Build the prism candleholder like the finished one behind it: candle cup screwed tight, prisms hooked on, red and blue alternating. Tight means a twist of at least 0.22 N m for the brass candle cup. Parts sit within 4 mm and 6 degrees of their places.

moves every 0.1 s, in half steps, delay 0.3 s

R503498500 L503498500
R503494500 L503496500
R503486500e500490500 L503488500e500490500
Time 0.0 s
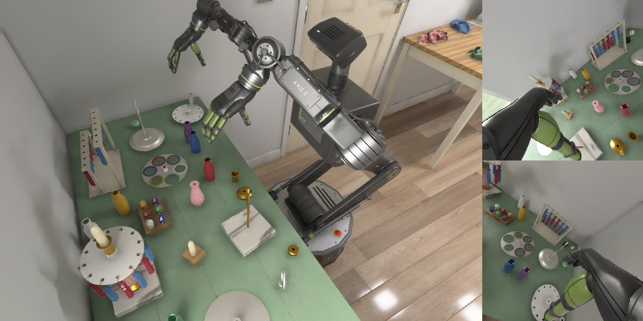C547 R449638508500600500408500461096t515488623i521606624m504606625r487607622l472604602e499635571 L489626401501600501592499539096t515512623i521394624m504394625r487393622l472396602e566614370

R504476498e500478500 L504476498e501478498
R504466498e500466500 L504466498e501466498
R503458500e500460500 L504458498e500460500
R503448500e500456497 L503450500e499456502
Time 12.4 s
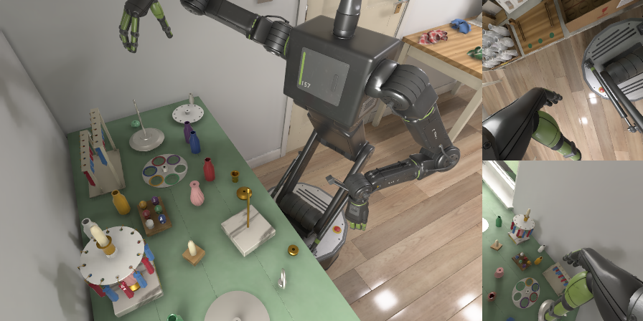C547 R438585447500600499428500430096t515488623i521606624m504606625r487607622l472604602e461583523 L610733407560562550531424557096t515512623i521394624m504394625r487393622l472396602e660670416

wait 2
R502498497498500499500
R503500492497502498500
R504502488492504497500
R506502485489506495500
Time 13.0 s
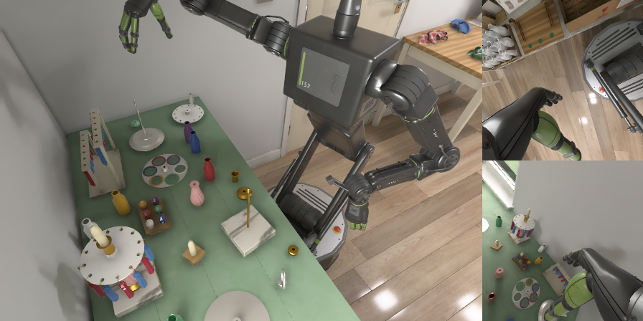C547 R438585447500600499428500430096t515488623i521606624m504606625r487607622l472604602e461583523 L610733407560562550531424557096t515512623i521394624m504394625r487393622l472396602e660670416

R508504481486506492500
R510504475484508491500
R513504472481510489500
R515504469478510487500
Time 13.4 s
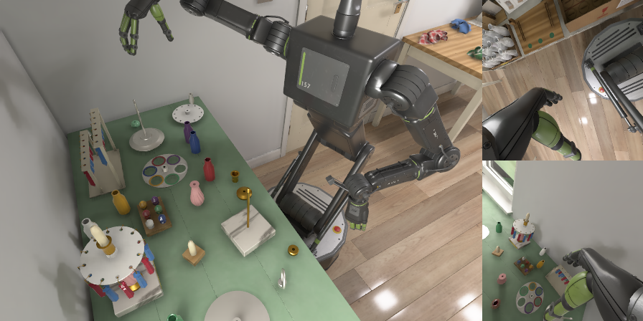C547 R439586443503600493426498433096t515488623i521606624m504606625r487607622l472604602e461584523 L610733407560562550531424557096t515512623i521394624m504394625r487393622l472396602e660670416

R517506466474512484500
R520504462471512479500
R522502462470512476500
R525500461468514472500
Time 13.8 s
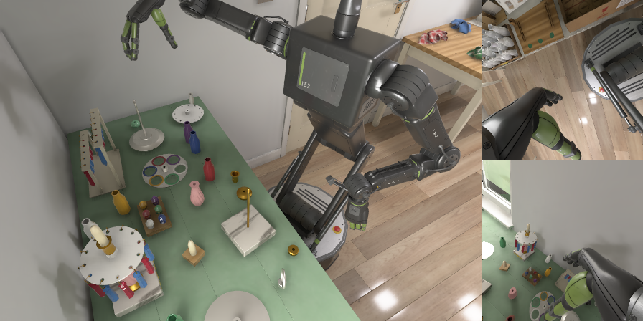C547 R442587437511597477421495439096t515488623i521606624m504606625r487607622l472604602e460587524 L610733407560562550531424557096t515512623i521394624m504394625r487393622l472396602e660670416

R531498460466514468500
R532496462465514463500
R537494462465514460500
R540490465464514454500
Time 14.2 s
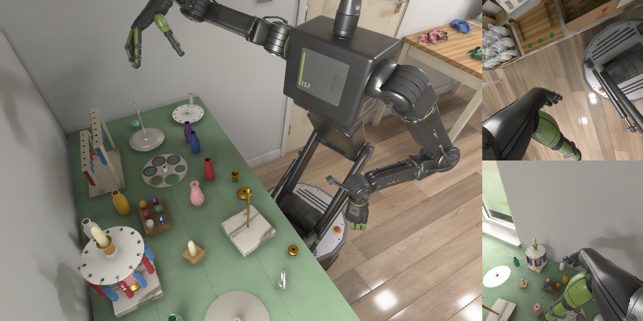C547 R447587427525585453414497448096t515488623i521606624m504606625r487607622l472604602e460590525 L610733407560562550531424557096t515512623i521394624m504394625r487393622l472396602e660670416

R543488467464512447500e502514514
R544486470466510441500
R547482472466510434500
R549480476469506426500
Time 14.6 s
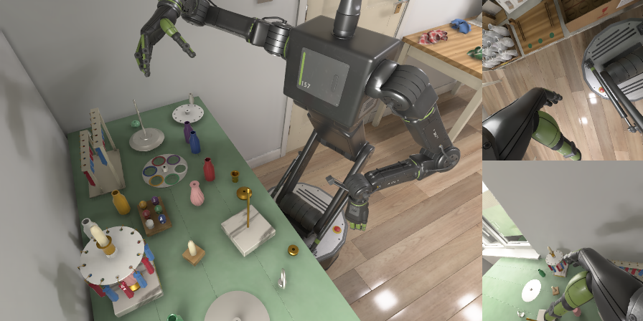C547 R456585418542558430411512456096t515488623i521606624m504606625r487607622l472604602e459595527 L610733407560562550531424557096t515512623i521394624m504394625r487393622l472396602e660670416

R552480478472504416500
R550478479475500404500
R547474479480496390500
R542472476488490376500
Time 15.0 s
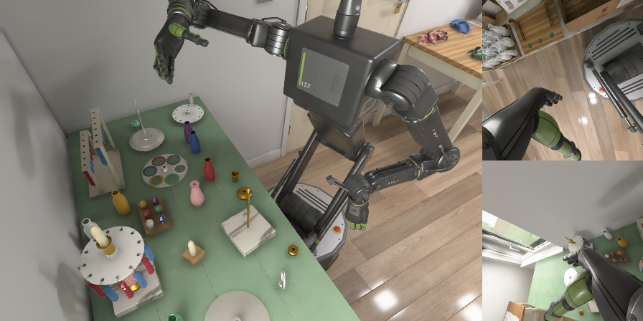C547 R467579412556512418424545454096t515488623i521606624m504606625r487607622l472604602e459598529 L610733407560562550531424557096t515512623i521394624m504394625r487393622l472396602e660670416

R530474472495486369500
R513480468503484372500
R500486463508484378500
R491490461510484382500
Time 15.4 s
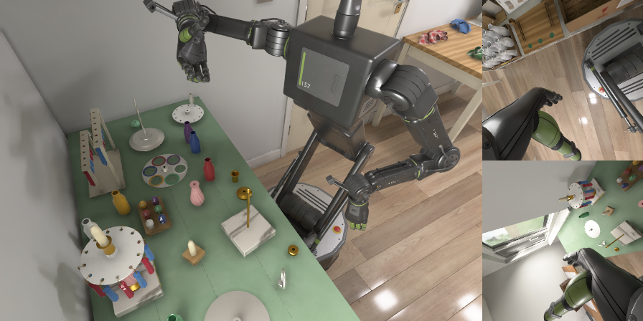C547 R476572407544454423485581443096t515488623i521606624m504606625r487607622l472604602e458603527 L610733407560562550531424557096t515512623i521394624m504394625r487393622l472396602e660670416

R483496458512484383500e491516461 Le498500499
R475502455514486387500
R470510452516488388500
R467520450517488387500
